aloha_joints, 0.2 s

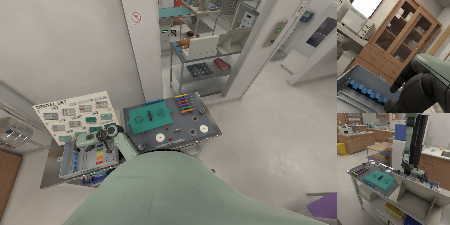R joints -35 10 89 66 -66 -70, 406 485 949, -7 57 -82, -7 82 57, 9, tips 19 36 149, 21 76 150, 8 52 90, -13 48 80. Torso joints 730. Base. Camera 102 -8 1699, 57 -6 -82, -11 -99 0
[-0.606, 0.169, 1.559, 1.144, -1.151, -1.223, 0.08, 0.019, 0.036, 0.149, 0.021, 0.076, 0.150, 0.008, 0.052, 0.090, -0.013, 0.048, 0.080, 0.730, 0.000, 0.000, 0.000]

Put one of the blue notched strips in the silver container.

[-0.667, 0.230, 1.405, 1.218, -1.108, -1.331, 0.08, 0.019, 0.036, 0.149, 0.021, 0.076, 0.150, 0.008, 0.052, 0.089, -0.013, 0.048, 0.080, 0.730, 0.000, 0.000, 0.000]
